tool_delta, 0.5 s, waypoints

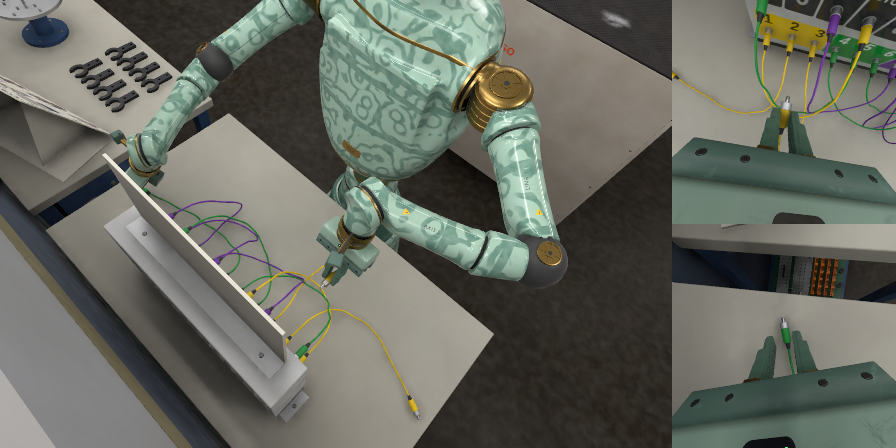R -431 930 621, -39 90 18, 40 -1 92, 24. L 62 783 319, -24 93 -27, -73 0 68, 13. Base. Camera 982, 8 87 49, 100 -9 0

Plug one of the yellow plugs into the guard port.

R500500500 L582499543500505500487 B500500500
